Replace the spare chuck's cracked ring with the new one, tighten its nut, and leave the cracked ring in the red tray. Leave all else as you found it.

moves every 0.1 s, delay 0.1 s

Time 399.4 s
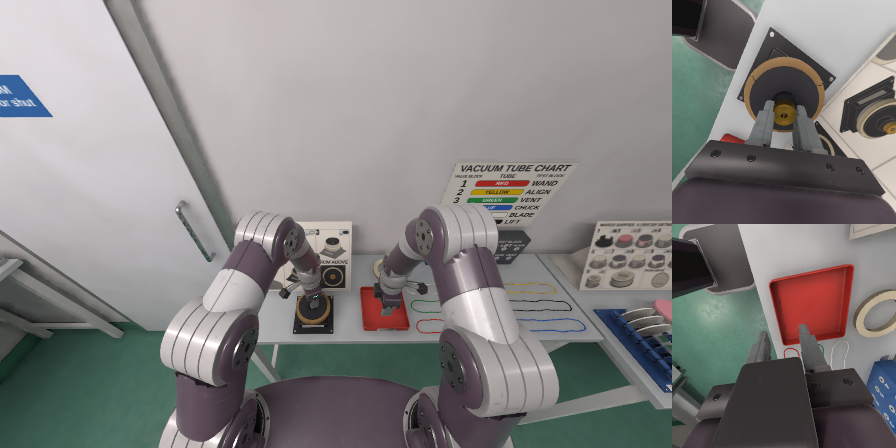C544 R541681337500600500499500600042e544561305 L480692347500600500452500587029e471573314

L499499495500443500500
L499499495500443500500
L499499495499444500500
L499499495499444500500
L500500495499444500500
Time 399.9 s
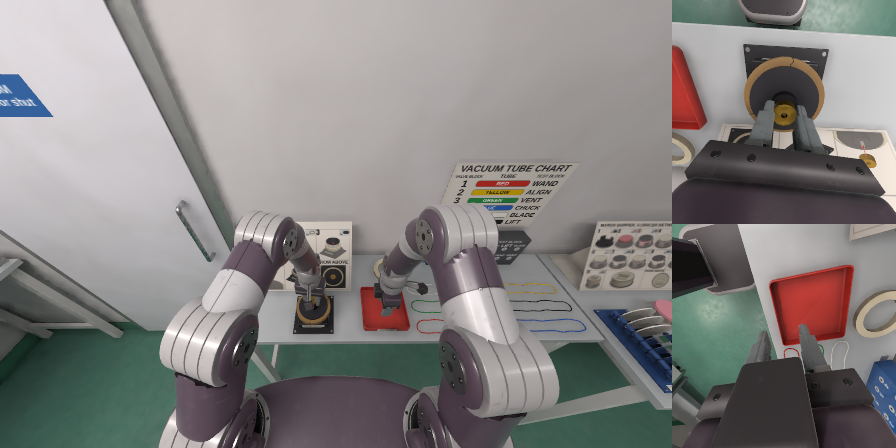C544 R542680337500600500499500600042e545561304 L480692347500600501400500491029e471573314

L500499495499444500500
L500499495499444499500
L501499495499444499500
L501499495499444500500
L501499496499444500500
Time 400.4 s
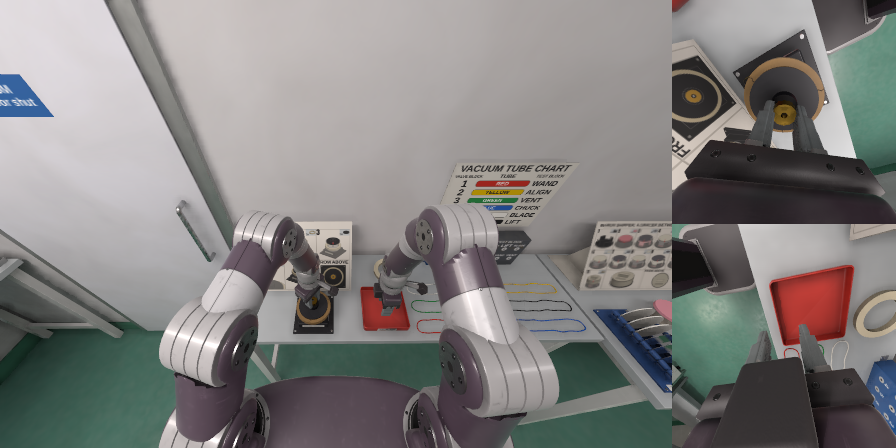C544 R542680337500600500499500600042e545561305 L480692347500600500449501414029e471573314

L501499496500444500500
L501498496500444500500
L501498497499444499500
L501498497499444499500
L501497497500448500500
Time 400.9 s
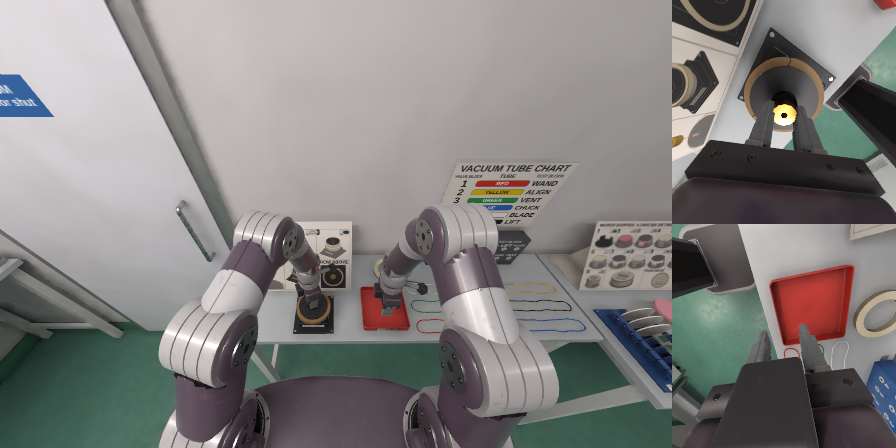C544 R542680337500600500499500600042e545561305 L480692347500600500548500413029e471573314

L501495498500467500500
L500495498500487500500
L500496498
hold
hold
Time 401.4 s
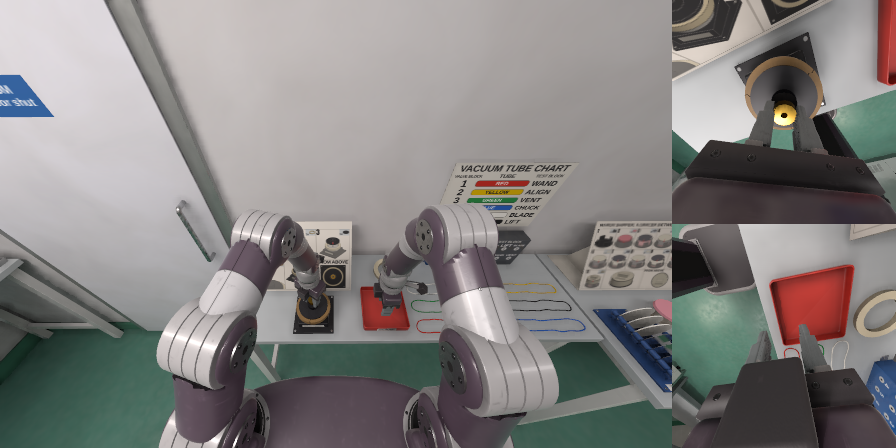C544 R542680337500600500499500600042e545561305 L480690347500600501585500447029e471572314

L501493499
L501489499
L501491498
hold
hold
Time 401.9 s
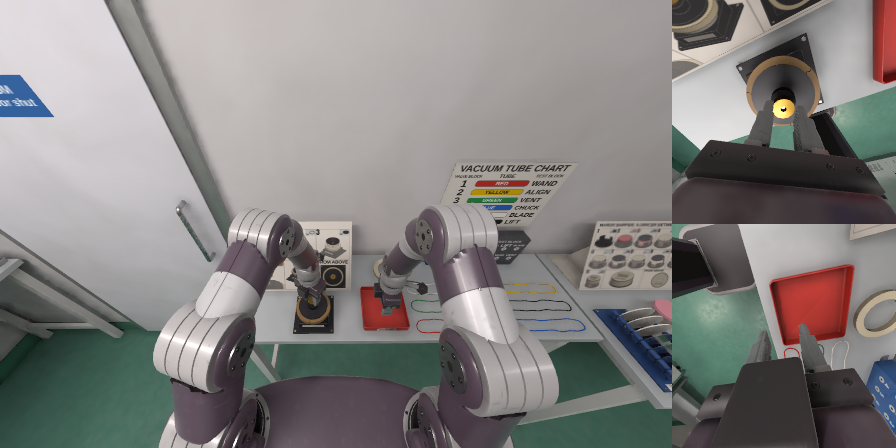C544 R542680337500600500499500600042e544561305 L480687347500600500585500447030e471570313

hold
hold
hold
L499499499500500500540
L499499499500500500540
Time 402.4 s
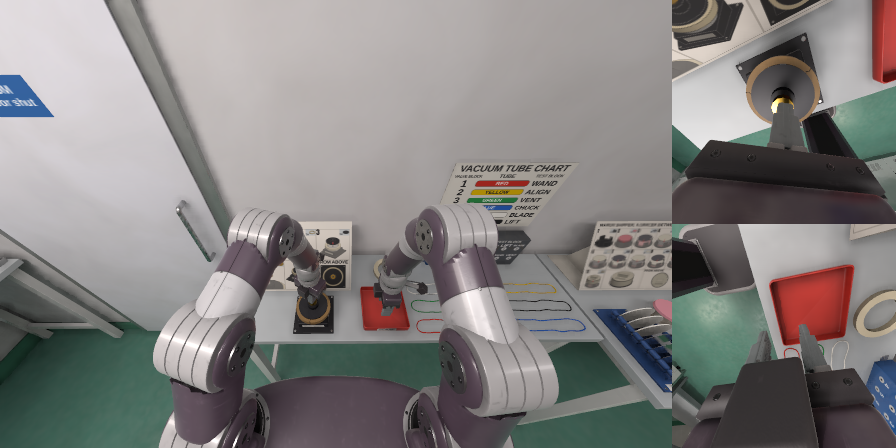C544 R542680337500600500499500600042e544561305 L480687347500600500585500447000e471570312

L500499499500500500532
hold
L500502500
L499508501
L499511501
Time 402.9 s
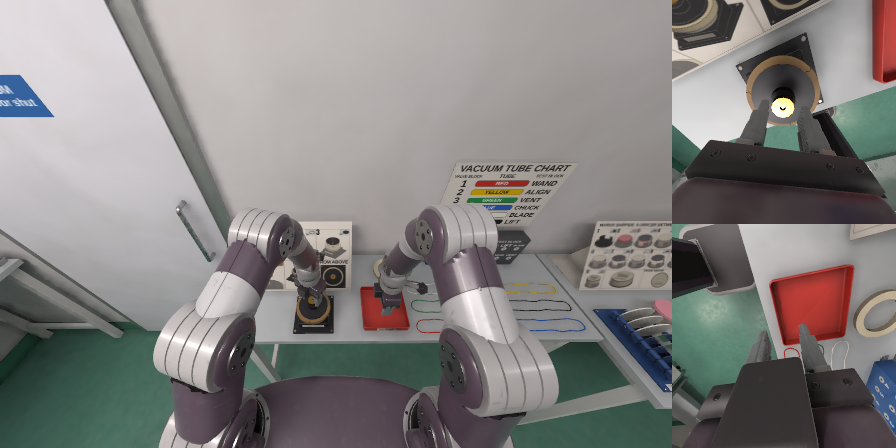C544 R542680337500600500499500600042e544561305 L480688347500600500585500447041e471571314

L500509501
L500506501500512500500
L500502500500533500500
L500500499501547500500
L500499499501551500500
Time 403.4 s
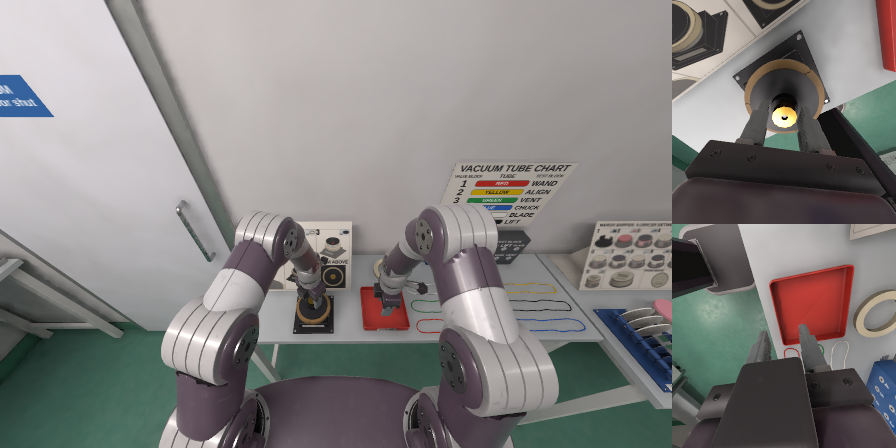C544 R542680337500600500499500600042e544561305 L480692348500600500571500429041e471574315

L499499498500540500500
L499499499499520500500
hold
L500499499
hold
